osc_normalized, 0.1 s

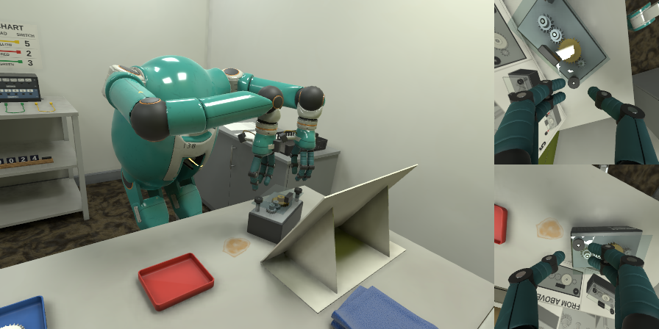R 484 -68 171, 0 -1 -100, -21 98 -1, 34, tips 0 -26 146, 12 25 147, -12 25 147. L 522 83 172, -1 0 -100, -82 57 1, 33, tips 0 26 145, 12 -24 147, -12 -24 147. Base. Camera 936 -712 519, -58 74 -35, 76 64 9

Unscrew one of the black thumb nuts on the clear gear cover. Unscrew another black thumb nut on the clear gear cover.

[0.001, 0.004, -0.013, 0.000, 0.000, -0.021, 0.46, 0.000, 0.000, 0.000, 0.000, 0.000, 0.000, 0.000, 0.000, 0.000, 0.005, 0.003, -0.013, 0.001, 0.001, -0.022, 0.47, 0.000, 0.000, 0.000, 0.000, 0.000, 0.000, 0.000, 0.000, 0.000, 0.000, 0.000, 0.000]
